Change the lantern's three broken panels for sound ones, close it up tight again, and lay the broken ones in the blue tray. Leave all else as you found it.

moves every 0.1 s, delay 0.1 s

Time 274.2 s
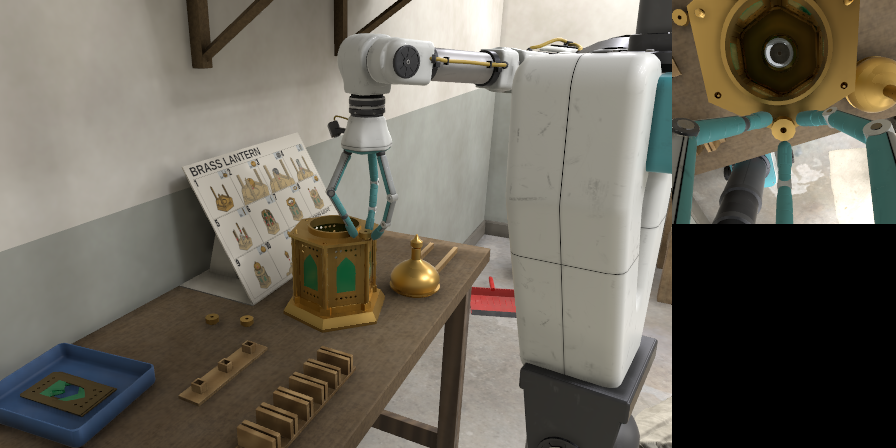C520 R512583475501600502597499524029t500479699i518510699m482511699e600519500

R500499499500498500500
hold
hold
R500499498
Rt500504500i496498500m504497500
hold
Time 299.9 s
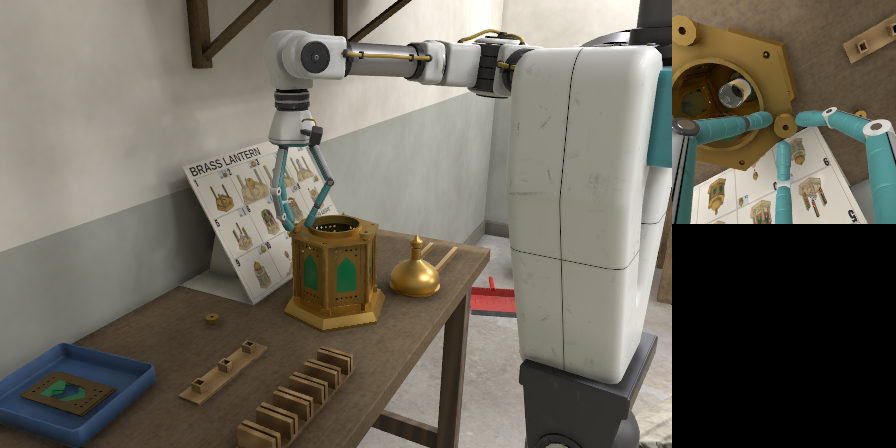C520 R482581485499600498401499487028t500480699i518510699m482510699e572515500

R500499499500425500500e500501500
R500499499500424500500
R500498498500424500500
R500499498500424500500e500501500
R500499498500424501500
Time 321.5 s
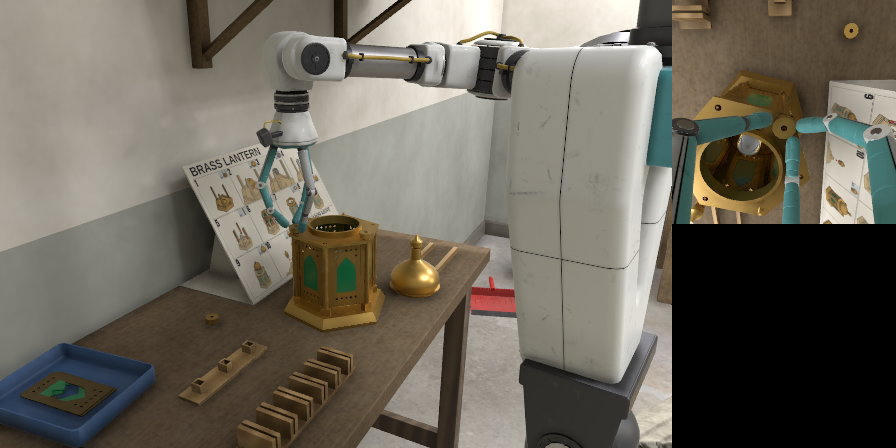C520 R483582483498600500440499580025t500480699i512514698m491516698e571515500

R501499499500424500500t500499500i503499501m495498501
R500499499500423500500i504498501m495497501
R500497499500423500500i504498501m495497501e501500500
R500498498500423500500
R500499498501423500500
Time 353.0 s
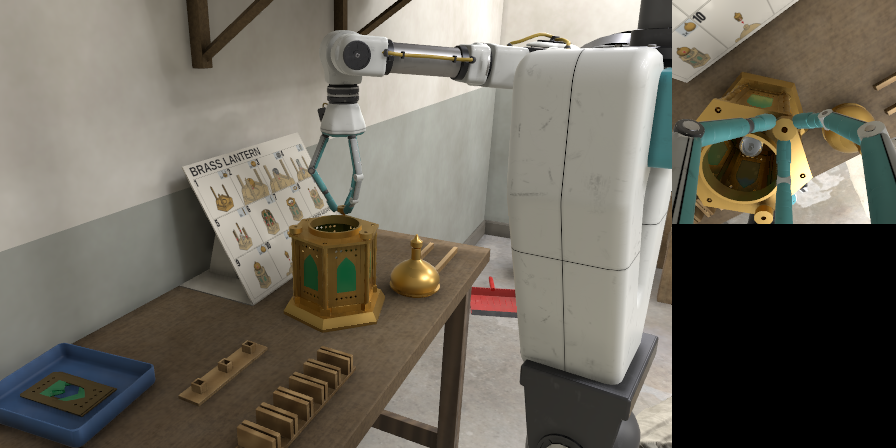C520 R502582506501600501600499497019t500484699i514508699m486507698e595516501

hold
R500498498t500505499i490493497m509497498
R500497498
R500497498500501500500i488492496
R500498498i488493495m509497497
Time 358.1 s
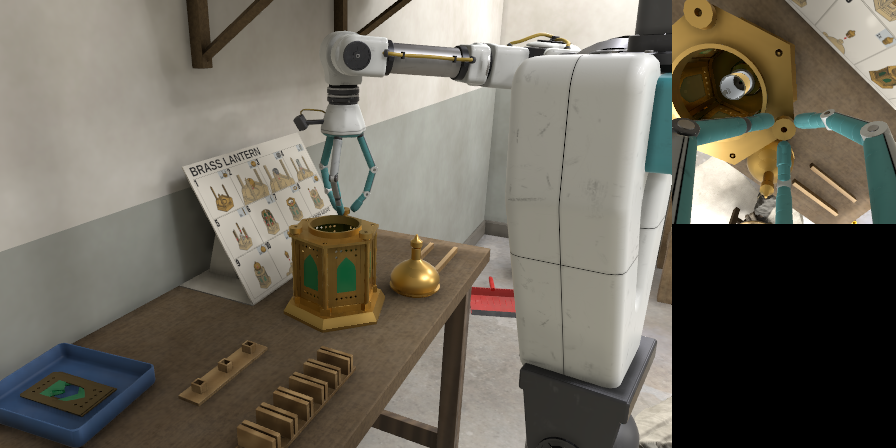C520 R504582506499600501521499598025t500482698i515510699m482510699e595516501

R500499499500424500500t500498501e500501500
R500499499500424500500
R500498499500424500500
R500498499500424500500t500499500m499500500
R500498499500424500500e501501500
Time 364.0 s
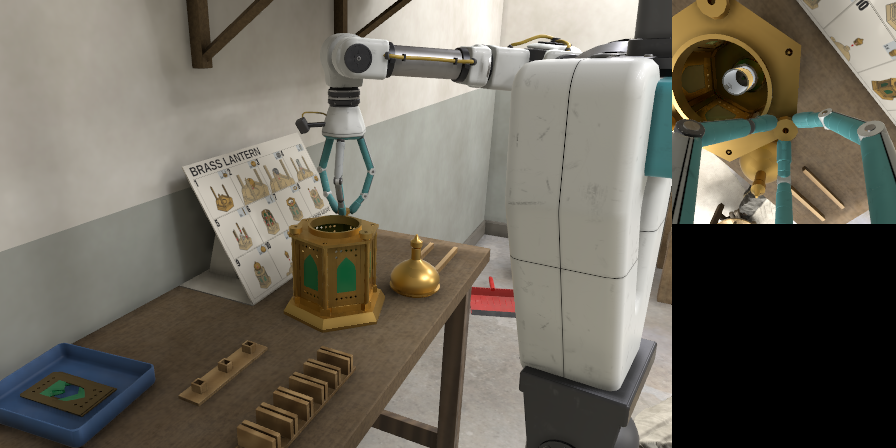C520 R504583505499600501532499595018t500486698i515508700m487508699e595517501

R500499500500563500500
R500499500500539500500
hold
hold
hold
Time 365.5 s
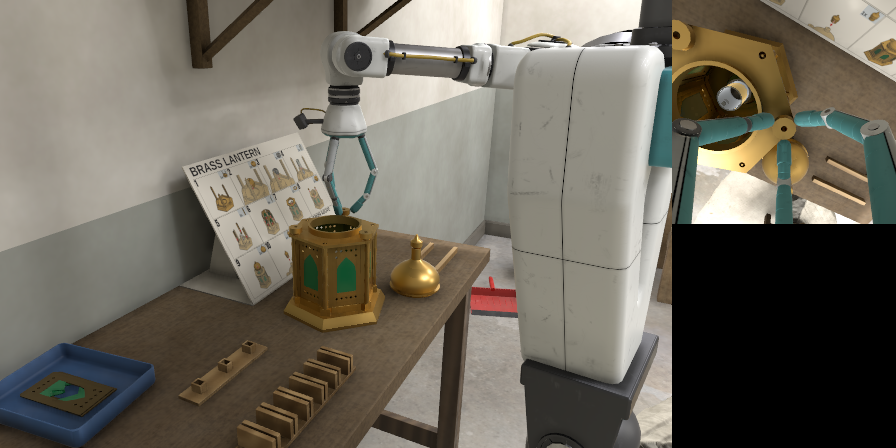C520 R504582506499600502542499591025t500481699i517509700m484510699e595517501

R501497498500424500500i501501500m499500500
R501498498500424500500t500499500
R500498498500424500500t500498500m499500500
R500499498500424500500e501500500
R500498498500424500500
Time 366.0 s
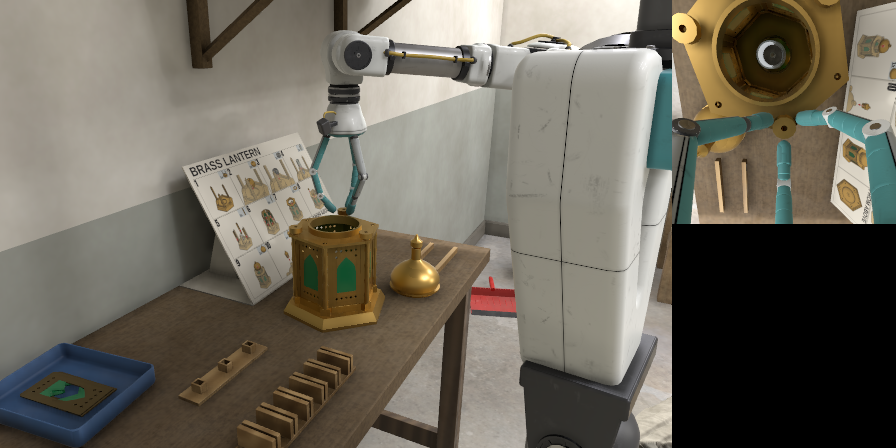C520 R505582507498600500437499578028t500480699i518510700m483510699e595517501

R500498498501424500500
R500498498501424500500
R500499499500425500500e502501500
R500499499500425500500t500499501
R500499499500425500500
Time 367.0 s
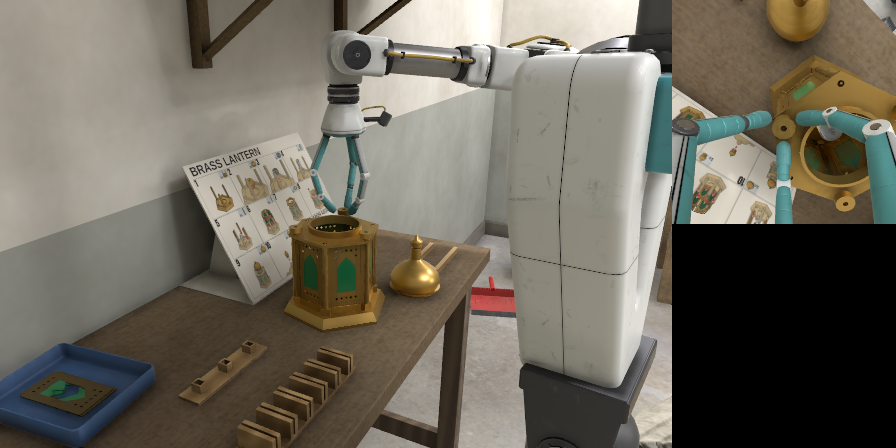C520 R503581508501600498475498403029t500478700i518510700m482510699e595517501

R501499499500424500500e501500500
R500500499500424500500
R500501499500425500500
R500502498500425500500
R500502498500428500500e502501500
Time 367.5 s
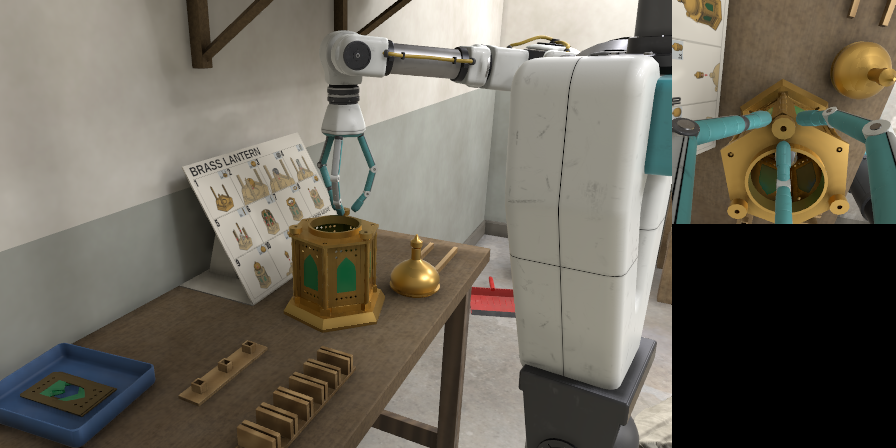C520 R502582507502600500576498435029t500478700i518510700m482510699e595518501

R500501498500448500500
hold
hold
hold
hold
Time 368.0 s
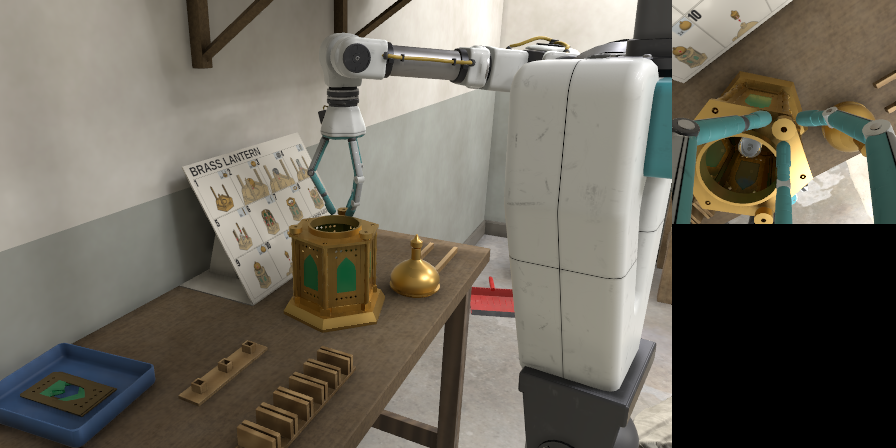C520 R503583506502600501600498496029t500478700i518510700m482510699e595518501

hold
Rt500506500i495497500m504499501
hold
Rt500506500m504498500
Rt500501500i499500500m505497500
R500499499500513501500t500501499m501499499
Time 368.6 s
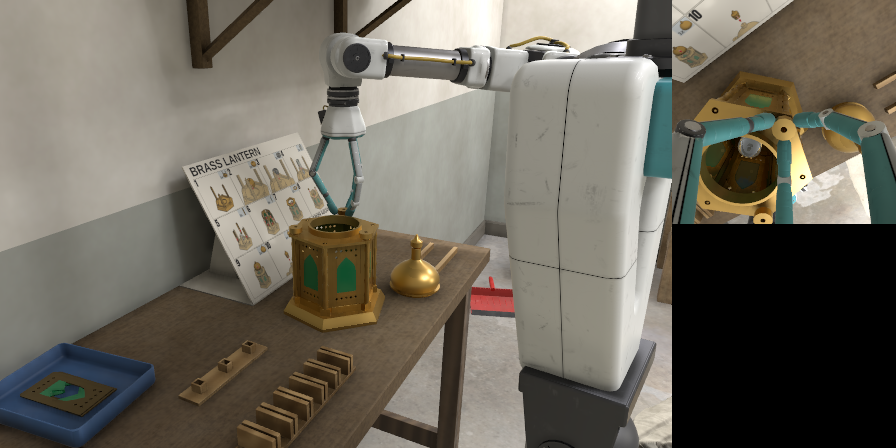C520 R503583506502600501600498496022t500483700i515509700m485509700e595518501

R500499498500537500500t500507498i493496498m506496498
R500499499501559500500t500511496i487492495m511493495
R500499499501571500500m511492495e501500500
R500499499501574500500
R500498499500576500500t500509497i489493496m511492496
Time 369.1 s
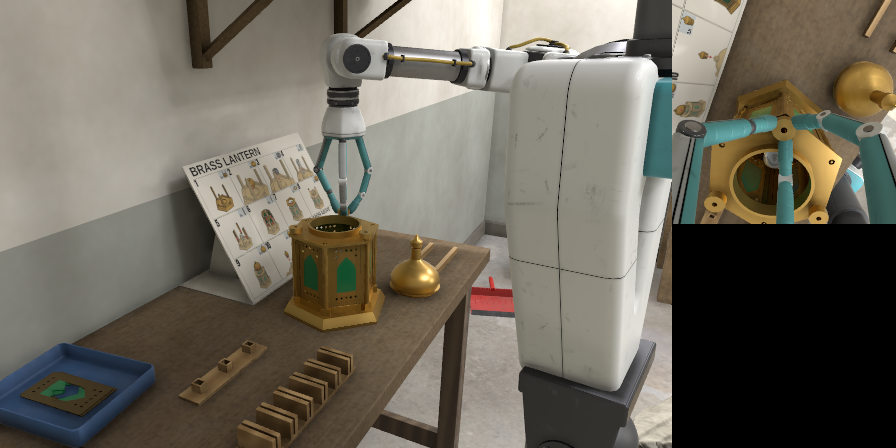C520 R502583507502600501577499436015t500487699i512507699m489509698e595518501

R500498499500576500500i490494496m509492496e500499500
R500499499500576500500t500509497i489493496m510492496
R500499499500576500500t500510497i487492495m511490495
R500499499500576500500t500511496i486491494m512489495
R500499499500576500500e500499500
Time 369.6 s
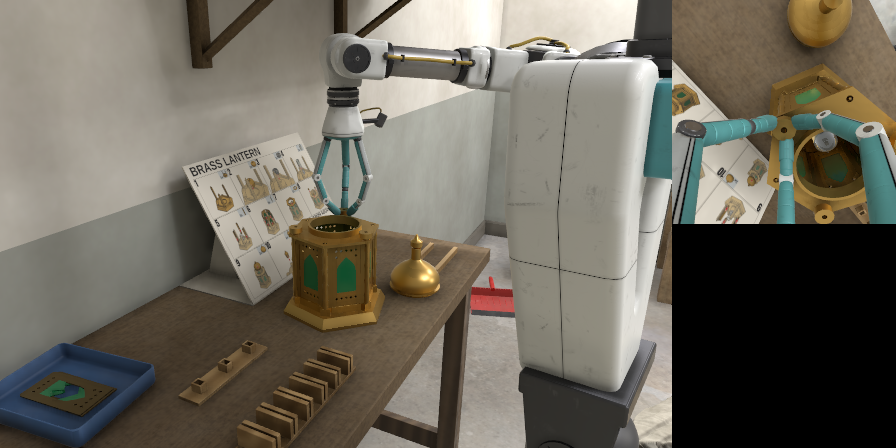C520 R503583508501600498477499403015t500486699i512507699m489509698e595518501

R500499499500576500500t500512496
R500499499500577500500
R501499499500577500500
R501499499500576499500e500499500
R501499499500576499500m510489495
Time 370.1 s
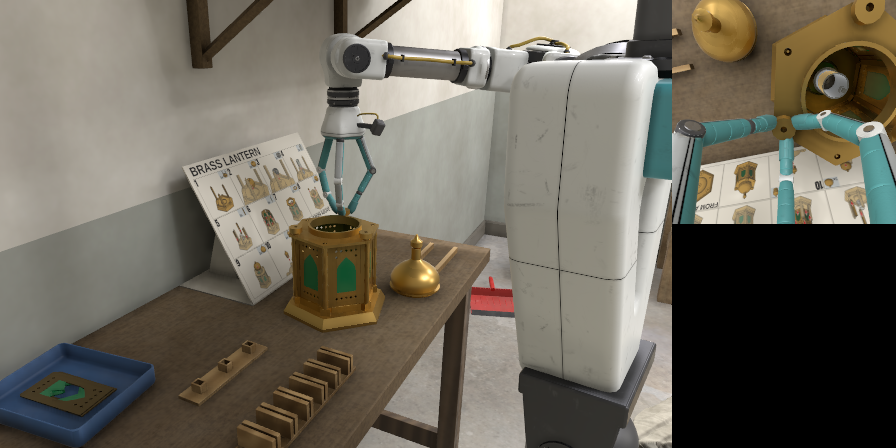C520 R504583508499600498402499478015t500486699i512507699m490509699e595518501

R501499499500576500500
R501499498501576500500
R501499498501576500500e504499499
R501499498500576500500m511487495
R501499498500577500500
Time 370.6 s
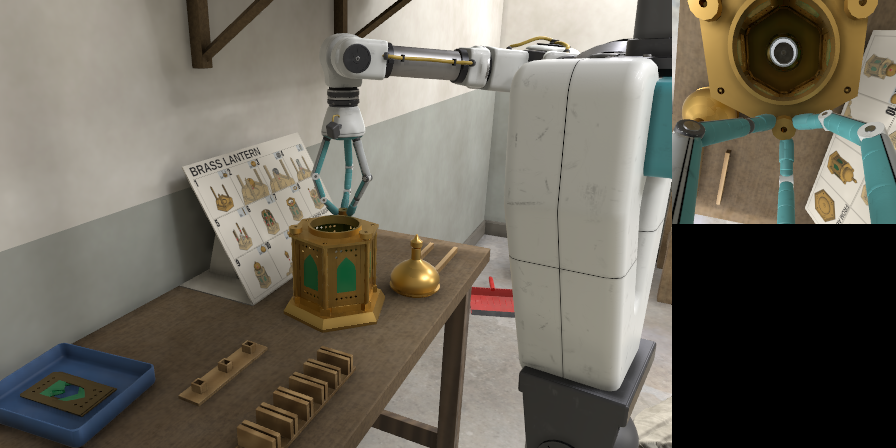C520 R505583507498600500437499578018t500484699i513509699m489510699e595518501

R501500498500577500500e502500500
R500500498500576500500
R500499498500576500500i486489494m511486494
R501499498500576500500e501499500
R500499498500576500500
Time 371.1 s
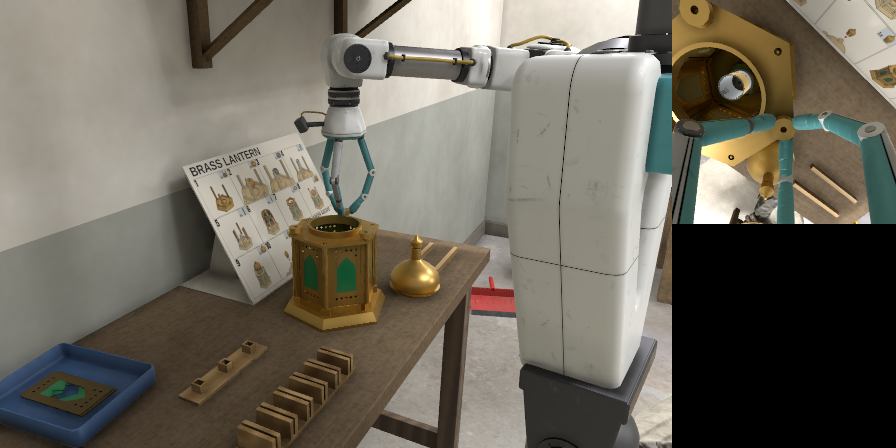C520 R504583506499600501542499591018t500484699i513509699m488509699e595517501

R500499498501563500500
R500499498501539500500
R500499498500518500500
Rt500512497i489490496m509488496
Rt500510497i491491497m506490497
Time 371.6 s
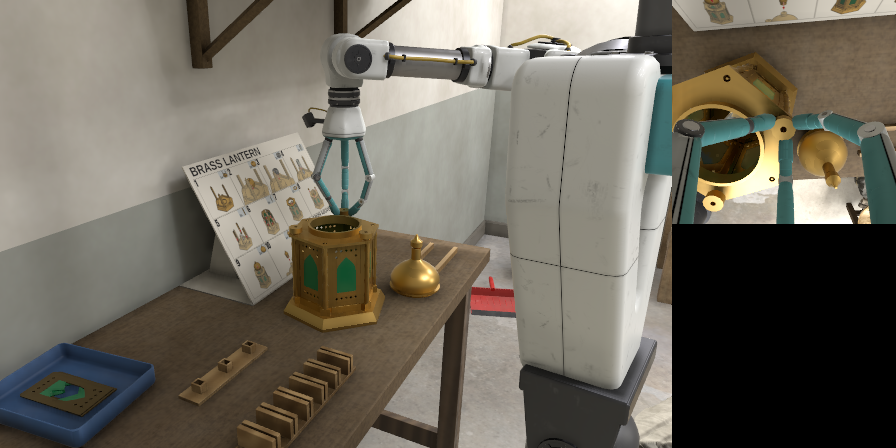C520 R503583506500600502590499544018t500484699i513508699m488509699e595517501

Rt500511497i491491496m507489496
Rt500509497i492493497m506492497
R500499498500498500500t500503499i497498499m502497499
R500498498500492500500t500499500i500501500m500501500
R500497498500472500500t500499500i501501500m499501500
R500496498501449500500t500498500i502500500m498501500e501500500
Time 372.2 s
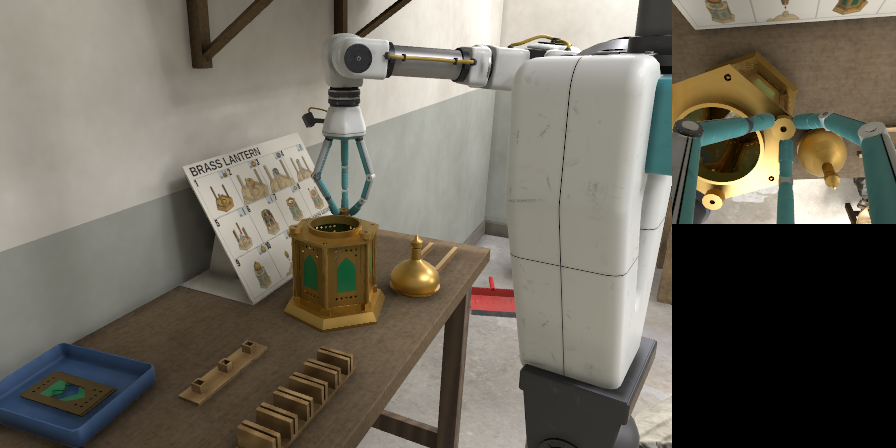C520 R503583506500600501587499549021t500482699i514510699m487510699e595517501

R500495499501433500500t500498500i502500500m498501500e501498500
R500495499500427500500t500497500i503500500m497501500e501499500
R500496499500425500500t500498500m498501500e500500500
R500498498500424500500m498500500e500502500
R500499498500424500500m498500500
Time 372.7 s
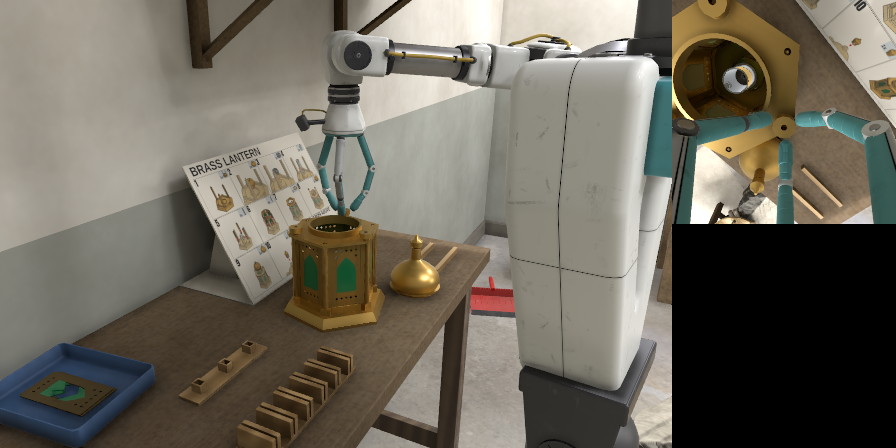C520 R504582506499600501509499600028t500479699i517511700m484511699e595517501

R500499498500424500500
R500499499500424500500i501500500e501500500
R500499499500424500500m499499500
R500498499500424500500
R500498499500425500500
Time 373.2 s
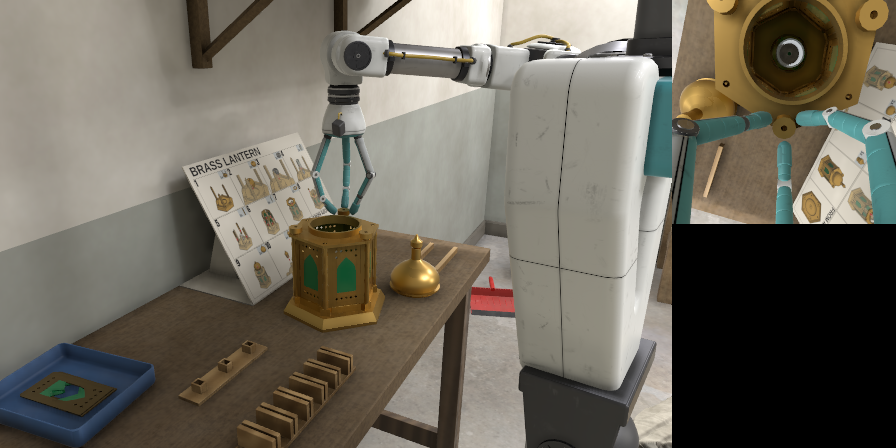C520 R505582507498600499415499552029t500479699i518511700m482511699e595517501

R500498499500425500500e499500500
R500498498500424500500
R500499498500424500500
R500499498500424500500e499501500
R500499499500424500500
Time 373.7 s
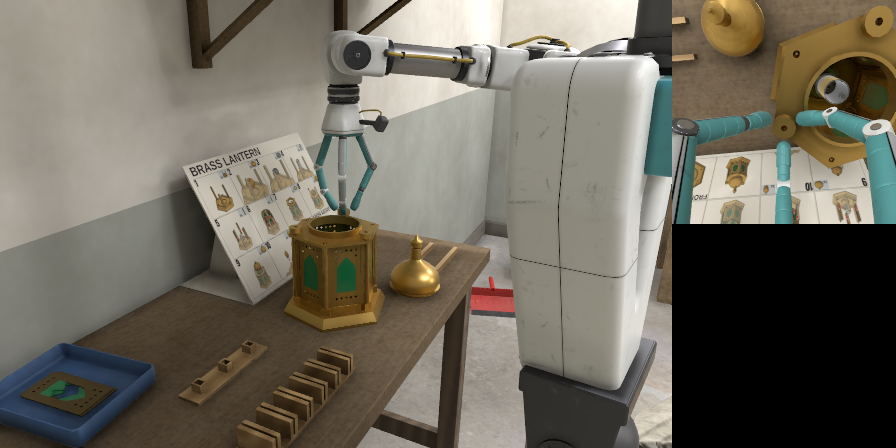C520 R504582508500600498415499447029t500479699i518511700m482510699e595517501

R500498499500424500500
R500499498501424500500e500500500
R500499498501424500500
R500499498500424500500
R500498498500424500500
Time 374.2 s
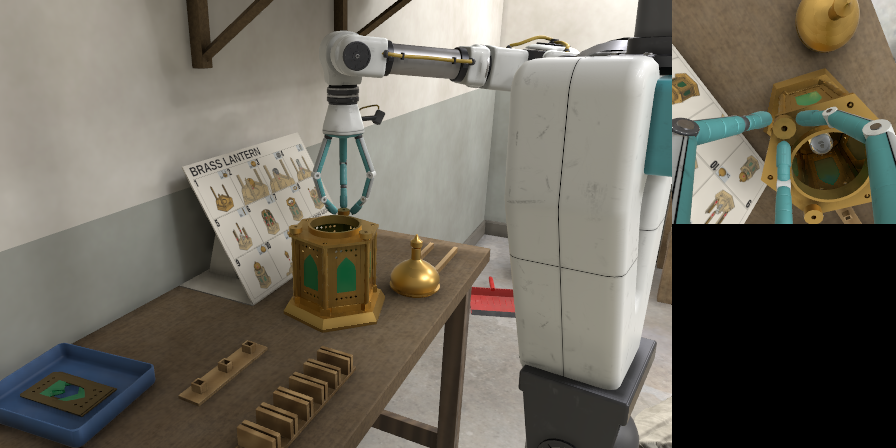C520 R502582508502600499509499400029t500479699i518510700m482510699e595518501

R500500498500425500500e502500500
R500501498500425500500
R501502499500424500500
R501502499500428500500
R501502499500449500500m499502501
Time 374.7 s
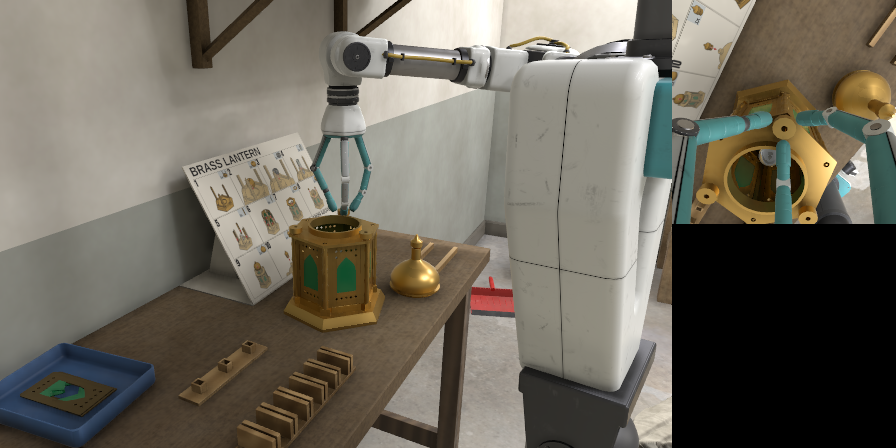C520 R502582506502600501593498464028t500479699i518510700m482509699e595518501

R500500498500473501500
hold
hold
R500498499500499500500
hold
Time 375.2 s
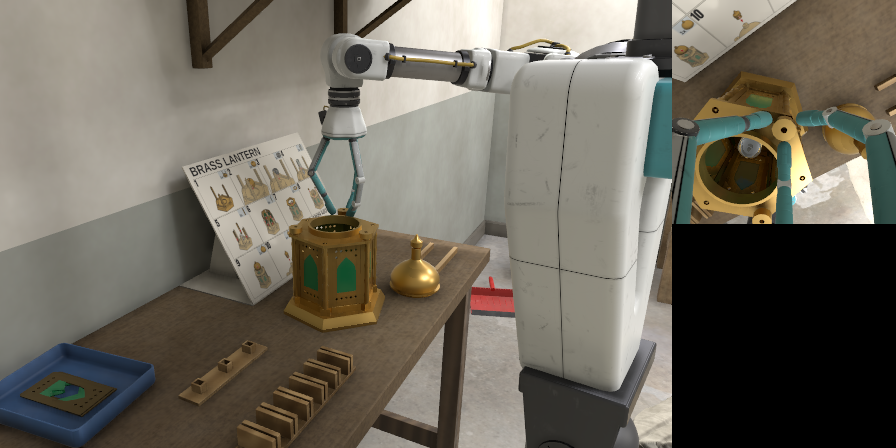C520 R503583506501600501600499497029t500479699i518510700m482511700e595519501

hold
hold
Rt500505500i495497500m504497500
hold
Rt500505500m505497500
Rt500500501i499500500m505497500
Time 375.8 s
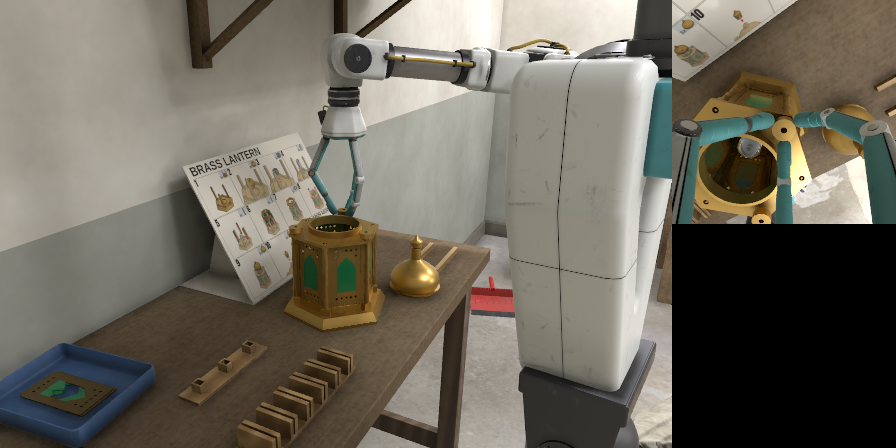C520 R503583506501600501600499498022t500483699i515509700m484509700e595519501

R500499498500514500500t500503499i495497498m505497498e500498500
R500499498500537500500t500508497i489494496m510494496
R500499499500559500500t500510496i487493495m511494495
R500499499500571500500t500508497m510493496e500499500
R501499499500575500500i487495496m510492496
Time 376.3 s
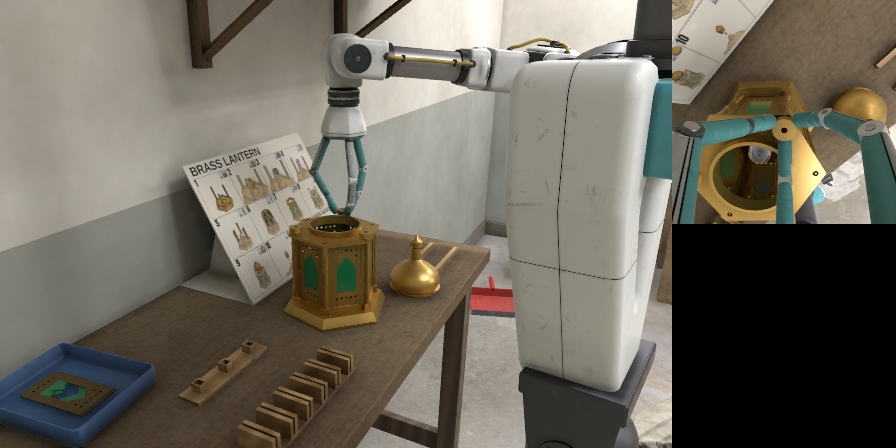C520 R502583506501600501594499465019t500485699i515507699m487509700e595518501

R501499498500576500500t500506498i488496496m509491496
R500499498500577499500t500506498i487497496m511490495
R500499498500577499500t500508497i485497495m512489494e499500500
R500499498500577499500
R500499498500576500500
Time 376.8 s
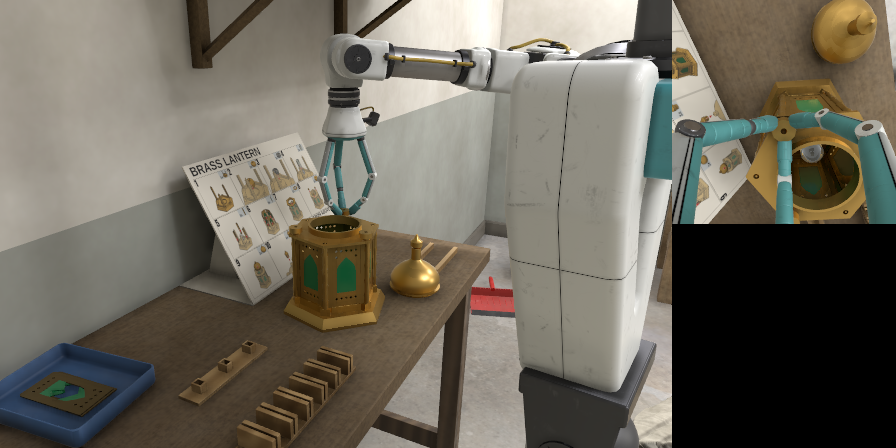C520 R503583508502600499510498401014t500487698i512505698m488508699e595519501

R500499498500576500500i484498495e502499500
R499499498500576500500
R499499499500577500500
R499499499500577500500
R499499500500577500500e502499499
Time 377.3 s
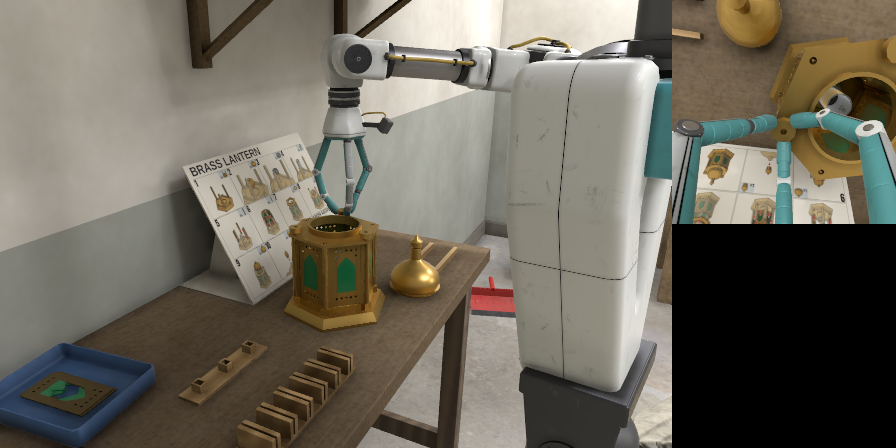C520 R504583508500600497415499447018t500485698i513506699m485508699e595518501

R500499500500576500500i488493495m514493495
R500499500500576500500t500508498i488493495
R500499500500576500500i487493495
R500499499500577499500i486496495m512491496e502499500
R500498499500577499500
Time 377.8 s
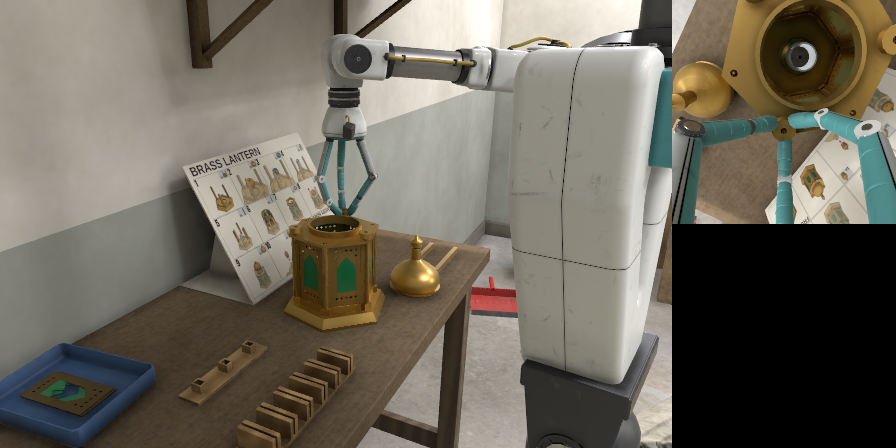C520 R505583507498600499415499553014t500487698i512504698m488508698e595518500

R500499499500577500500i484498495m512489495
R501499499500576500500
R501499499500576500500e503499500
R501499499500576500500
R501499499500577499500
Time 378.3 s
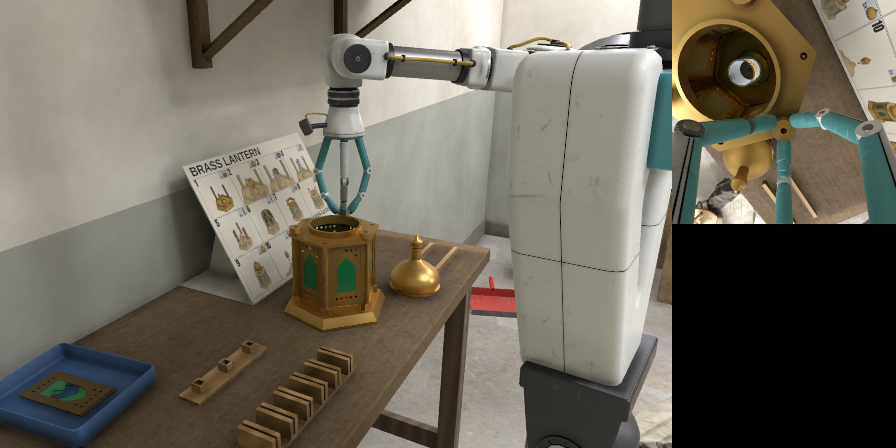C520 R504583506498600501510499599017t500485698i513506699m486508699e595518501

R501499498500577500500
R501499498500563500500t500511496i483497494m515488493e500499500
R501499498500539500500
hold
hold
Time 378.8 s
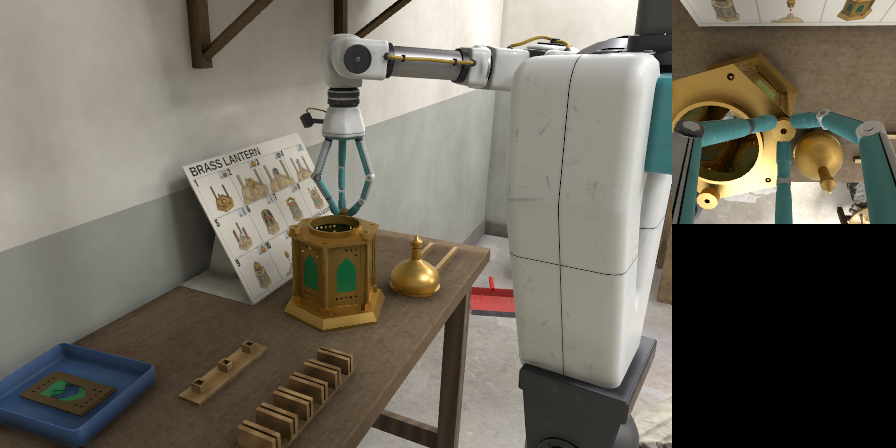C520 R503583506500600502588499548018t500485698i513506699m485508699e595517501

R501499497500501500500
hold
hold
R501499497500498500500t500508498i487498496m512491496
R501498498500492500500t500503499i496499499m504497499
R501497498500472500500t500499500i501500500m499500500
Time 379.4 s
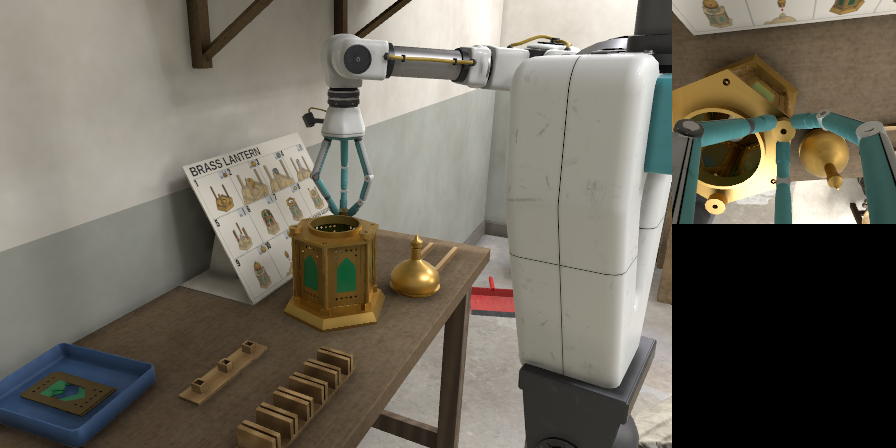C520 R503583506500600502590499543018t500485698i513507699m485508699e595517501

R501496497500450499500t500499500i501501500m499501500
R501495497500434500500t500499500i502501500m499502500
R501495498500428500500t500499500i502501500m498502500e501499500
R500496498500426500500m499501500e500498500
R500497498500426500500e500498500
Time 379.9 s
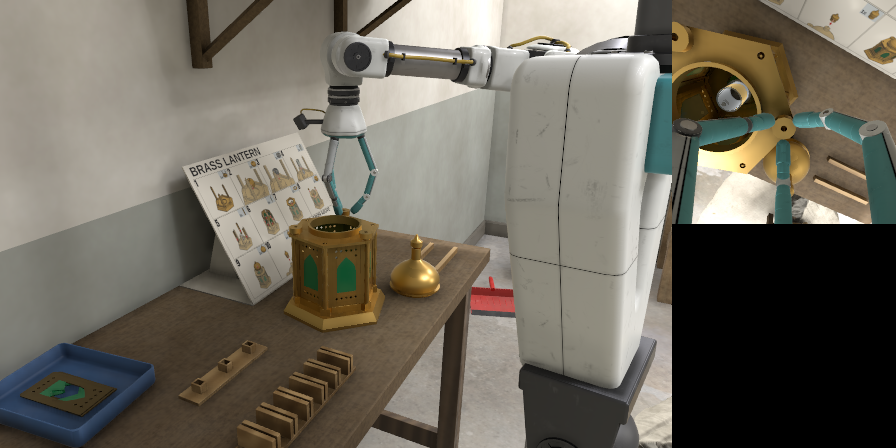C520 R504582506499600501543499590024t500482699i516509699m482509700e595518501

R499498498500426500500
R500498499500426500500t500499500i502501500
R500498499500426500500t500498500i502502500m500501500
R500499499500426500500e500500500
R500499498500426500500t500498501
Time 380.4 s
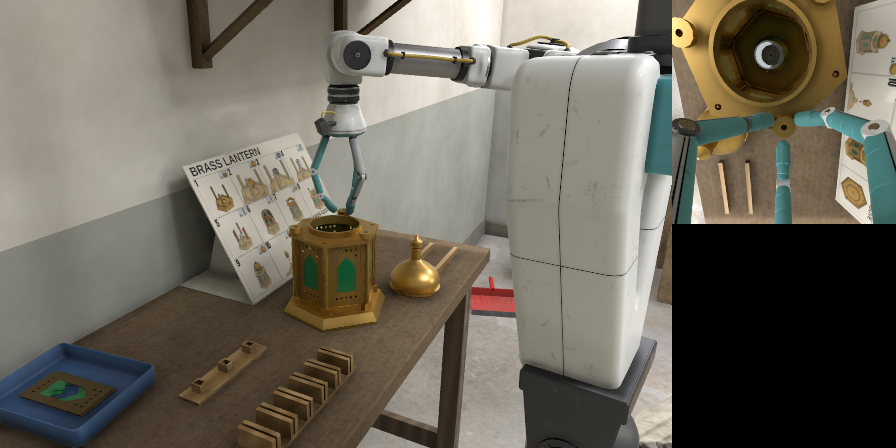C520 R505582507498600500441499580027t500481699i517509699m482510700e595518501

R500499498500426500500
R500498498500426501500
R500498498500426500500e500501500
R500499499500426500500
R500499499500426500500
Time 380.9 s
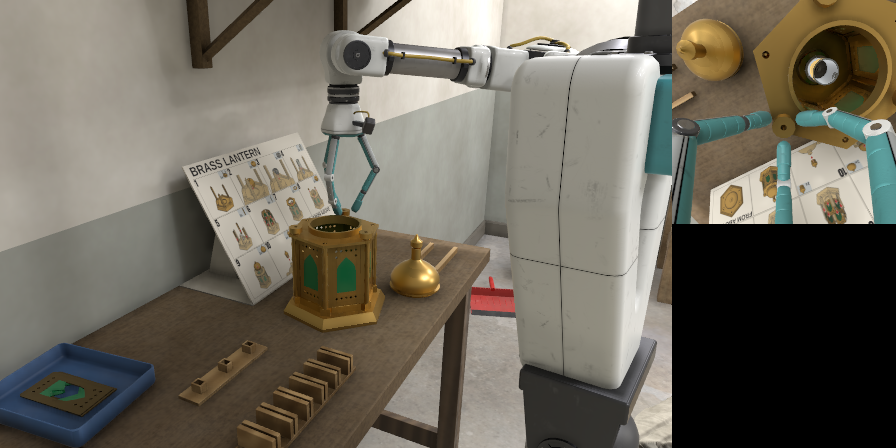C520 R504582508499600498401499485029t500479700i518511699m482510700e595518501

R500499499500426500500e501500500
R501499498500426500500
R501498498501426500500
R500498498500426500500
R500499498500426500500e501500500
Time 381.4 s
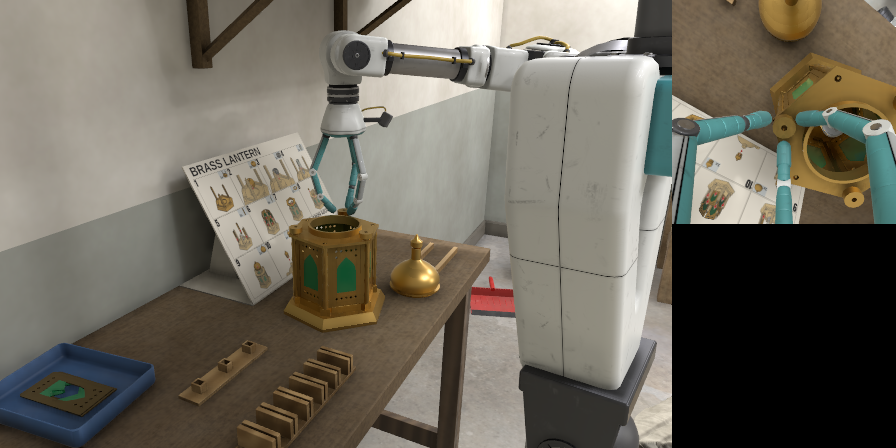C520 R503582508501600498466499406029t500479700i518511699m482510700e595518501

R500499498500426500500
R500500498500426501500
R501501498500426501500
R501502499500426500500e501501500
R500502499501429500500
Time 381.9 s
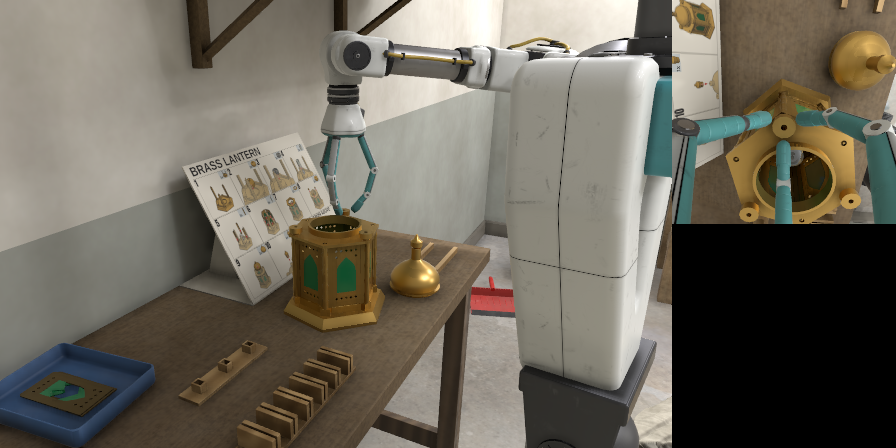C520 R502582507502600500567499426028t500479700i518511699m482509699e595518501

R500501498501450500500
R500500498500473500500
hold
hold
hold
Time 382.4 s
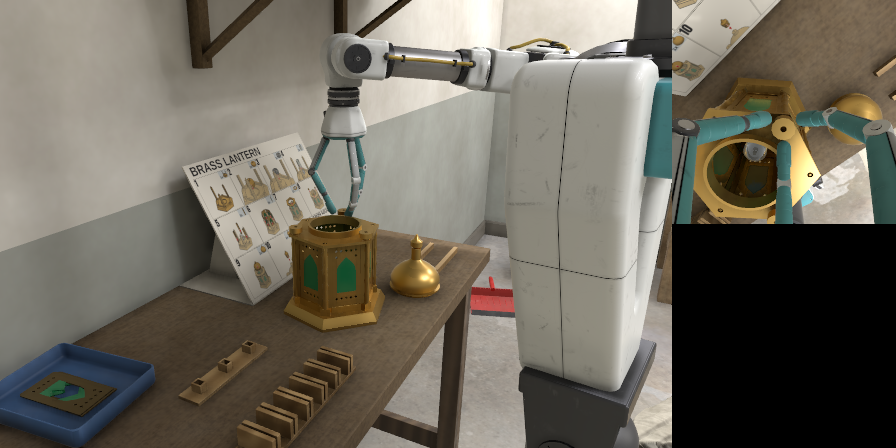C520 R503583506502600501599499483029t500479700i518511699m482510699e595519501

hold
Rt500506500i496498500m504498500
hold
Rt500506500i496497500m504497500
Rt500500499i496497500m504497500
Rt500505499i496498499m504498499
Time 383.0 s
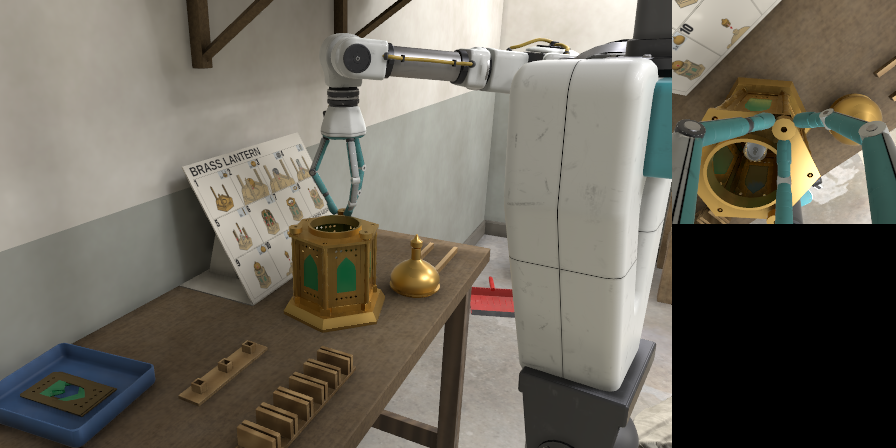C520 R503583506502600501599498483021t500482700i515508700m486508700e595519501

Rt500511496i489494495m511494495
Rt500518494i482490492m519490492
Rt500519493i480488491m521488491
R500498498500513500500t500517494
R501498498501536500500
R501498498501557500500i480490492e503499499
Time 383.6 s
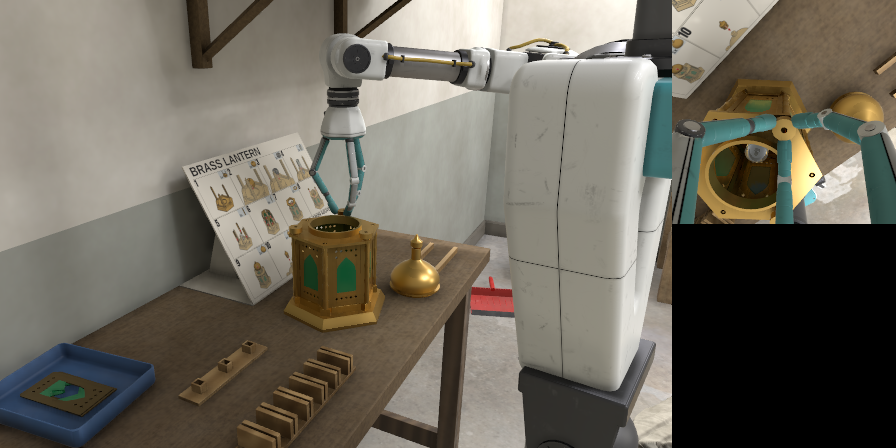C520 R502583506502600501597498476018t500485699i514507699m487509699e595519501

R500498498501569500500i479491492m519486491
R500498498500573500500
R500499498500574500500i480494493m517486492
R500499498500574500500i482492493m518488492e502499500
R500499498500574500500
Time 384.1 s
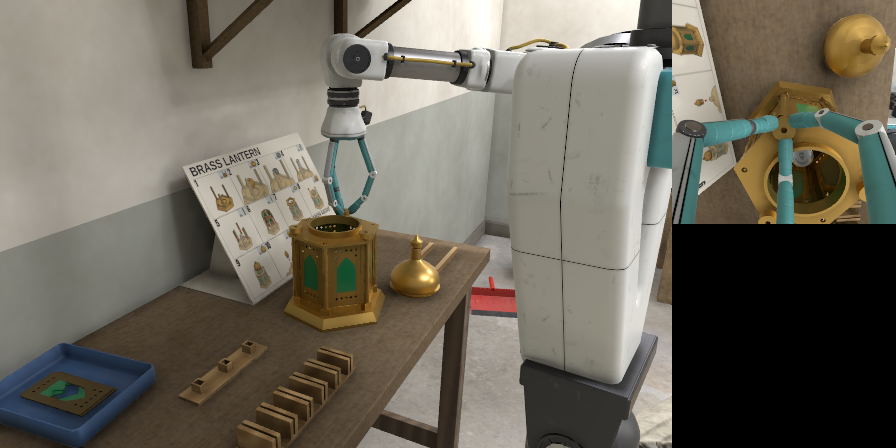C520 R502583508502600499532499405014t500487698i512504698m489509699e595519501

R500499497500575500500
R499499498500575500500t500515495i480494493m517486492
R500499498500575500500i479496492m517485492e502499500
R499499498500574500500
R499499498500574500500i478496492m517484492
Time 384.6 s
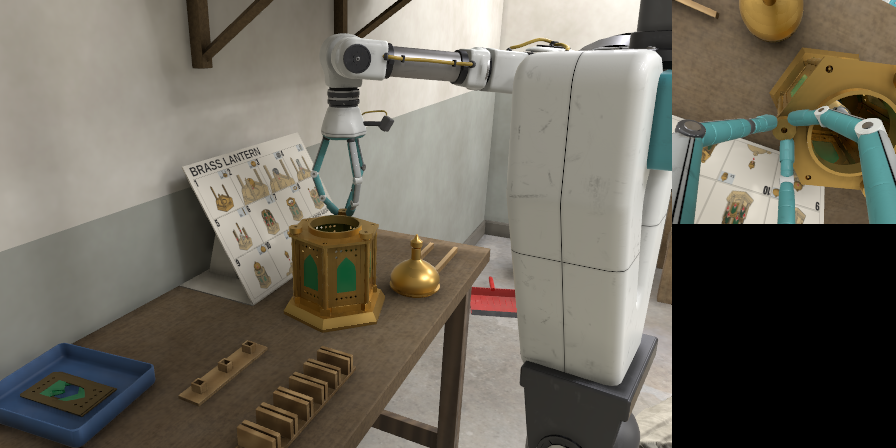C520 R504583508500600498431499428017t500486699i515503699m488511699e595518501

R499499498500574500500
R499499498500575500500e501500500
R499499499500575500500
R499499499500575500500i480496493m517485492
R500499500500575500500
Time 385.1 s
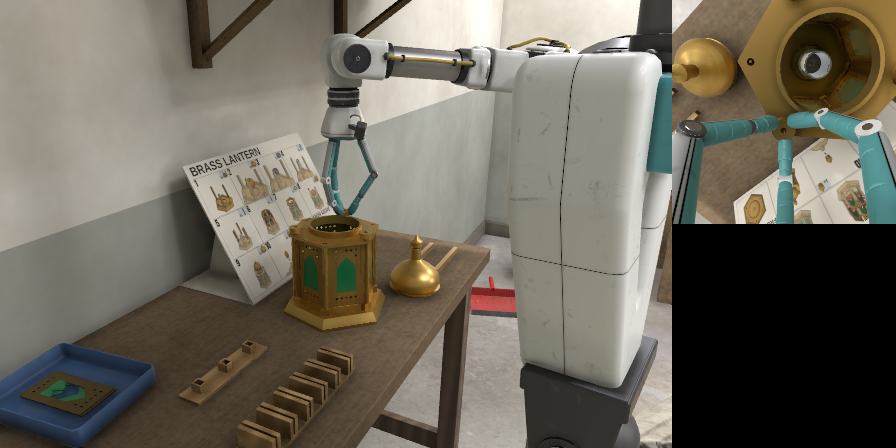C520 R505583507499600498404499527014t500487698i512504698m488509699e595518501

R500499500500575500500i480497493e501499500
R500499500500575500500
R500499500500575500500
R500499499500575500500i477499493m516481492
R500499499500495500500i476502493m514478492
